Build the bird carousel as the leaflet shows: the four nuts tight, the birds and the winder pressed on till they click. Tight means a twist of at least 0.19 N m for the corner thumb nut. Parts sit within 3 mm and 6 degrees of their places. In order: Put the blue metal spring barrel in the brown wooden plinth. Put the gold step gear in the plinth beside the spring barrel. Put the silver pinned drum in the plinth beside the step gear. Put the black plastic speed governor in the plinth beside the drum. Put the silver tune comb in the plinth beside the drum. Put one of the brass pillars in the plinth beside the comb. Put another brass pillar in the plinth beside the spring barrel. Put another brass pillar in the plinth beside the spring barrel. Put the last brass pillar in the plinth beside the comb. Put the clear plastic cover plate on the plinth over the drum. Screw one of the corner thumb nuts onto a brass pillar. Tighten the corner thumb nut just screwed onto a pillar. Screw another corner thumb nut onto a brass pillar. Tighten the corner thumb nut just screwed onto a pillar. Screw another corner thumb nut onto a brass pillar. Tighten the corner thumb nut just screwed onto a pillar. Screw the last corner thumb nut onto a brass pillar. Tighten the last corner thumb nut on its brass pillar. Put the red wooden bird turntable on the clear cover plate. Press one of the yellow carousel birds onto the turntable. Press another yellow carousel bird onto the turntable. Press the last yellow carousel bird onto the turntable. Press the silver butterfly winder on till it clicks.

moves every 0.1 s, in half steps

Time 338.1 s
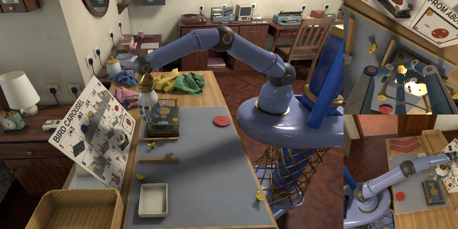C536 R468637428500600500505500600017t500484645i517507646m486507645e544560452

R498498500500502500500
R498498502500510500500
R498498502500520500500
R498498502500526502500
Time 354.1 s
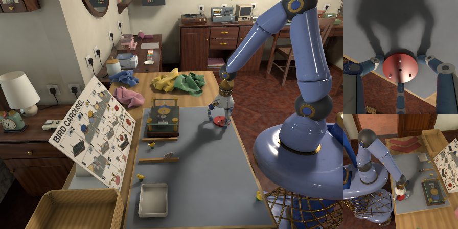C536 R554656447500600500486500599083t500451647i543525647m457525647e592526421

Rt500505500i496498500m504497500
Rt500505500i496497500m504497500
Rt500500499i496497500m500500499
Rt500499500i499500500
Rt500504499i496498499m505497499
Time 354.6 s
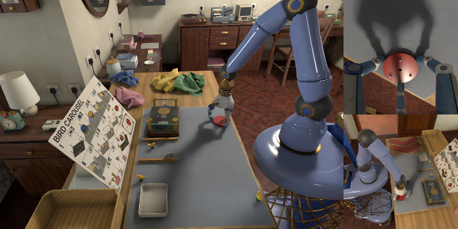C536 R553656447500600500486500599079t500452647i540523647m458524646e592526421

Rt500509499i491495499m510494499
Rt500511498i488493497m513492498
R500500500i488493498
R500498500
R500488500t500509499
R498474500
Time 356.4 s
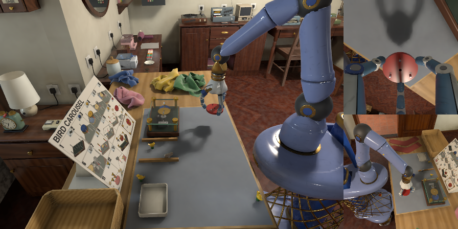C536 R540635446500600500477500597075t500454646i538522646m460523646e596523414

R388472494500488500500
R385480492500488500500
R383484492500488502500e434538533
R384488494500488502500
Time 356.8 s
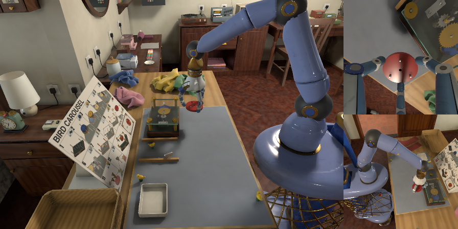C536 R515630444501600500469501595075t500454646i538522646m460523646e583530420

R384494494500488502500
R386500494500488502500
R394504495500486502500
R410510496500486502500
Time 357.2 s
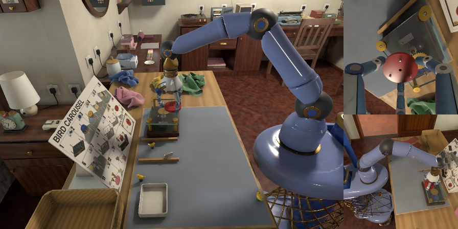C536 R491630443502600499460501591075t500454646i538522646m460523646e565543424

R441520497501490504500
R471524499
R492514499
R498506500
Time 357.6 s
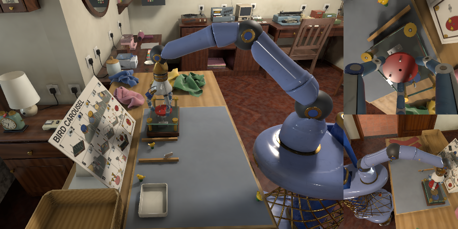C536 R482634443501600500456501590075t500454646i538522646m460523646e559550425

hold
hold
hold
R500498500502498500500
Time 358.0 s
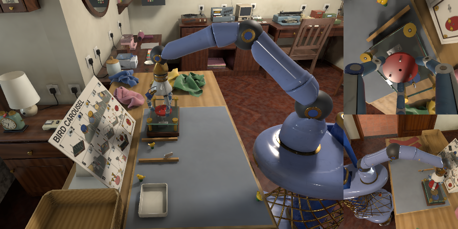C536 R482634443500600500455500590075t500454646i538522646m460523646e559549425

R498498500
R498504500
R500510502500500498500
R502512502
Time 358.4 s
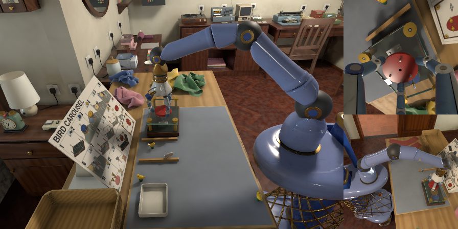C536 R482635443501600500455500589075t500454646i538522646m460523646e558550425

R500512500
R500508500
Ri489495499
hold
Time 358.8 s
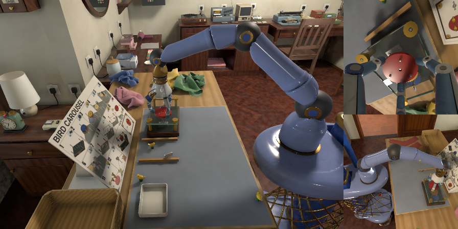C536 R482637443501600500455500589075t500454646i538522647m460523646e558551425

hold
R500504498
R500508498
R500506500
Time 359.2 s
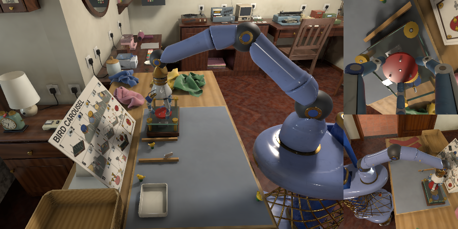C536 R482638443501600501455500589070t500457646i536521647m462522646e557551425

Rt500511499i488493498m514492498
Rt500510498i490493497m511493498
hold
Rt500508499i493495498m509494499
Rt500503500i497498500m503498500
Rt500500501i499500500m500499500
Rt500499500i501500500m499500500
Ri501500500m499500500
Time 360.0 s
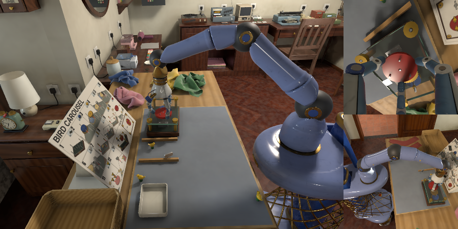C536 R482637443501600501455500589075t500454647i537523647m461524646e557551425

Rt500499499i501500500m499500500
Rt500496500i505503500m497501500
Rt500494500i508504500m495502500
R500502500
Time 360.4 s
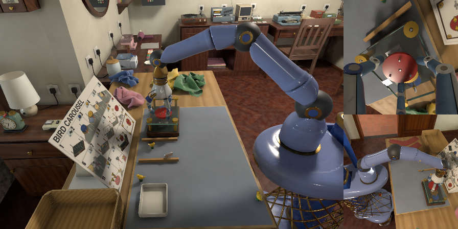C536 R482638443501600501455500589083t500450647i541525647m457525646e557551425

hold
hold
hold
R500498500
